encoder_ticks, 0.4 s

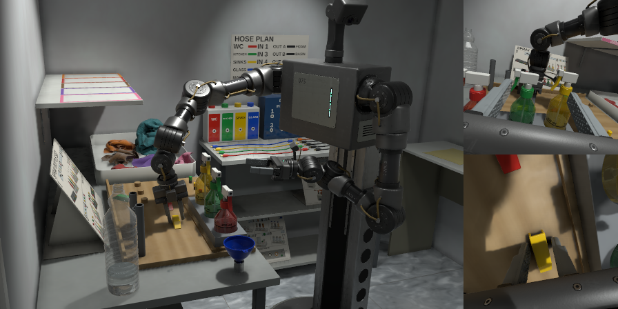R joints 85 7 -123 53 -63 25 73, 597 -160 40, -17 7 -98, -91 37 18, 33. L joints 1 11 -78 130 53 -16 -21, 371 -37 222, 88 -47 9, -47 -88 0, 86. Torso joints 805. Base. Camera 1287 1106 695, -56 -77 -29, -81 58 2
3019,2124,654,2650,1329,2337,2874,33,2056,2176,1160,3525,2648,1871,1811,86,805,0,0,2048

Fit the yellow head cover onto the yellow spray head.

3030,2174,693,2812,1356,2145,2970,33,2055,2175,1160,3524,2648,1871,1810,86,805,0,0,2048
